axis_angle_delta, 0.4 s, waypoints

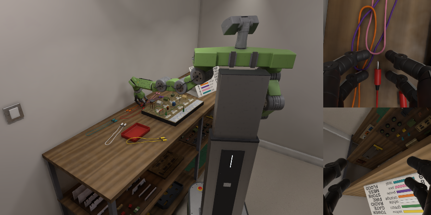R 496 -120 123, 56 10 -82, -17 99 0, 90, tips 18 -53 147, 18 53 147, -18 53 146, -18 -53 147. L 495 661 22, 35 -16 -92, -41 -91 0, 22, tips 18 19 146, 18 -18 146, -18 -21 146, -18 21 146. Base. Camera -1278 328 921, 88 8 -47, 9 -100 0

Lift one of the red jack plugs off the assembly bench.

right position: 0.0 0.0 0.0; rotation: 0.95 0.32 0.04 0.1; thumb: 0.0 -0.1 0.0; index: 0.0 0.0 0.0; middle: 0.0 0.0 0.0; ring: 0.0 0.0 0.0
left position: -1.3 0.4 3.2; rotation: 0.03 -0.29 0.96 1.6; thumb: 0.0 0.0 0.0; index: 0.0 0.0 0.0; middle: 0.0 0.1 0.0; ring: 0.0 -0.1 0.0
base: 0.0 0.0 0.0
